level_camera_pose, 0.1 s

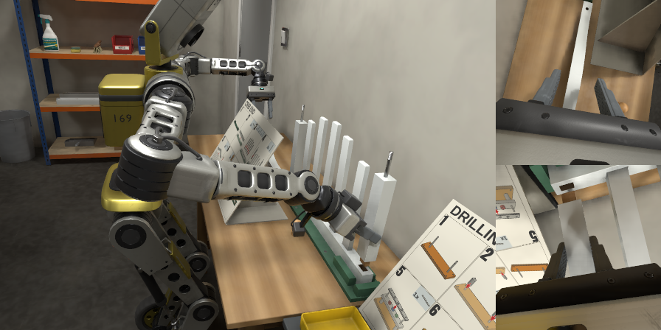R 284 432 637, 81 56 19, -22 0 97, 35. L 84 417 1407, 13 82 -56, -97 0 -23, 56. Base. Camera 588, 2 41 91, 100 -5 0
R571608409581556519478500597035 L521604602513582444403500477056 B500500500

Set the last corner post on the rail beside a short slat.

R571609409581556519477500597025
